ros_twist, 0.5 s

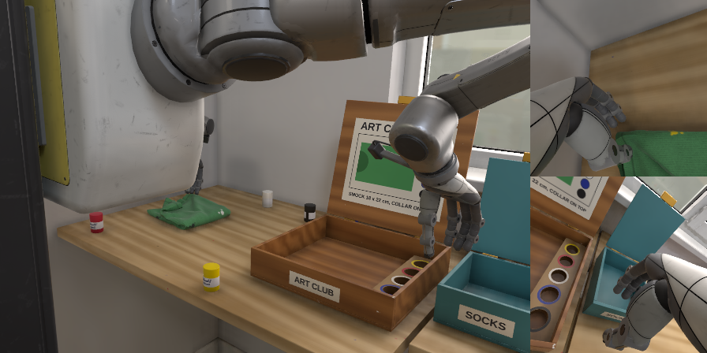R 501 -309 173, 0 0 -100, 97 -26 0, 56, tips 13 15 134, 25 87 135, 6 87 135, -11 87 132. L 711 583 48, -28 -15 -95, -84 -45 32, 36, tips 14 -25 134, 25 -77 136, 7 -76 135, -11 -76 131. Base. Camera -254 -548 471, 74 62 -25, 65 -76 2

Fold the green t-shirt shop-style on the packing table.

right_twist: {linear: {x: -0.001, y: 0.000, z: 0.000}, angular: {x: 0.00, y: 0.00, z: 0.00}}
right_gripper: {position: 0.056}
right_thumb: {thumb_x: 0.000, thumb_y: 0.000, thumb_z: 0.000}
right_index: {index_x: 0.000, index_y: 0.000, index_z: 0.000}
right_middle: {middle_x: 0.000, middle_y: 0.000, middle_z: 0.000}
right_ring: {ring_x: 0.000, ring_y: 0.000, ring_z: 0.000}
left_twist: {linear: {x: -0.001, y: 0.000, z: 0.018}, angular: {x: 0.04, y: -0.07, z: 0.05}}
left_gripper: {position: 0.037}
left_thumb: {thumb_x: 0.000, thumb_y: 0.000, thumb_z: 0.000}
left_index: {index_x: 0.000, index_y: 0.000, index_z: 0.000}
left_middle: {middle_x: 0.000, middle_y: 0.000, middle_z: 0.000}
left_ring: {ring_x: 0.000, ring_y: 0.000, ring_z: 0.000}
cmd_vel: {linear: {x: 0.000, y: 0.000}, angular: {z: 0.000}}
